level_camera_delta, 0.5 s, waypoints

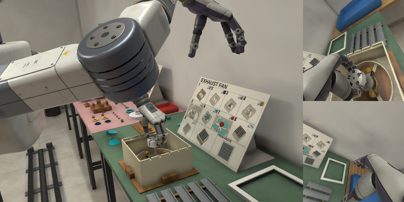R 154 86 677, 0 100 0, 98 0 17, 96, tips 15 -12 123, 21 106 124, 4 106 125, -13 107 122, -28 104 102. L -24 427 894, 1 100 0, -71 0 70, 45, tips 14 -14 124, 24 -74 125, 6 -75 125, -10 -42 56, -22 -41 51. Base. Camera 1346, -2 29 96, 100 8 0

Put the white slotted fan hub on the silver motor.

R500500500t500500500 L500519499501501500486t502482497i499509498m500510497r500499499l500500500 B500500500
